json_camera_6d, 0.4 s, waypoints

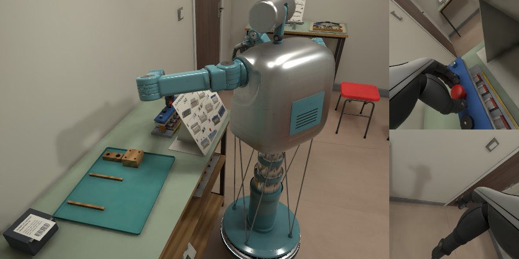R 267 -405 1734, 3 82 57, -50 -48 72, 96, tips 15 -12 123, 21 106 124, 4 106 125. L -135 -144 1562, 3 83 56, -19 56 -81, 36, tips 15 -21 125, 24 -72 125, 7 -73 125. Base. Camera 898, -3 -82 -57
{"right": {"position": [0.267, -0.405, 1.734], "rotation": [-0.864, 0.304, -0.400, -0.502, -0.479, 0.720], "gripper": 0.096, "thumb": [0.015, -0.012, 0.123], "index": [0.021, 0.106, 0.124], "middle": [0.004, 0.106, 0.125]}, "left": {"position": [-0.135, -0.144, 1.562], "rotation": [0.980, 0.084, -0.178, -0.194, 0.557, -0.808], "gripper": 0.036, "thumb": [0.015, -0.021, 0.125], "index": [0.024, -0.072, 0.125], "middle": [0.007, -0.073, 0.125]}, "base": [0.000, 0.000, 0.000]}

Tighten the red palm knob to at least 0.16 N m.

{"right": {"position": [0.267, -0.405, 1.734], "rotation": [-0.864, 0.304, -0.401, -0.502, -0.479, 0.720], "gripper": 0.096, "thumb": [0.015, -0.012, 0.123], "index": [0.021, 0.106, 0.124], "middle": [0.004, 0.106, 0.125]}, "left": {"position": [-0.135, -0.143, 1.562], "rotation": [0.955, 0.143, -0.261, -0.296, 0.545, -0.784], "gripper": 0.025, "thumb": [0.015, -0.027, 0.124], "index": [0.024, -0.066, 0.125], "middle": [0.007, -0.067, 0.126]}, "base": [0.000, 0.000, 0.000]}
